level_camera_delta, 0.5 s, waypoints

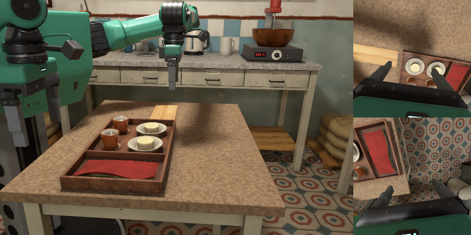R -253 191 478, 0 100 1, -7 1 -100, 107. L -7 192 881, 0 100 0, -7 0 -100, 110. Base. Camera 373, 0 34 94, 100 -1 0

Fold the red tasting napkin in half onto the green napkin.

R499498498500500500500 L501499506500500500500 B500500500
